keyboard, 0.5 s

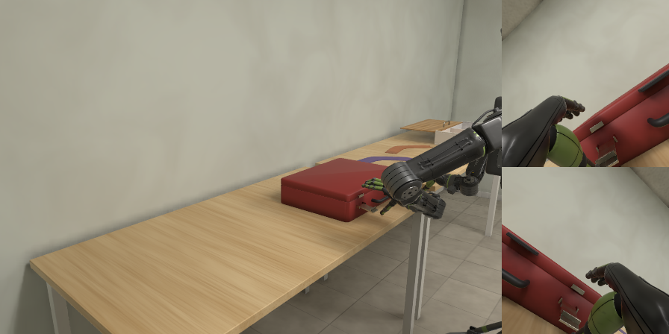R 686 541 1680, -60 56 57, -41 -83 39, 96, tips 15 -12 123, 21 106 124, 4 106 125, -12 107 121, -28 104 102. L 459 529 1450, -58 56 59, 41 83 -38, 96, tips 15 13 123, 21 -106 124, 4 -106 126, -13 -107 122, -28 -103 103. Base. Camera 628, -1 26 96, 100 2 0

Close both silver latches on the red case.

R> d2 f7 w2 L> d3 f14 w2 i1 q1 j1
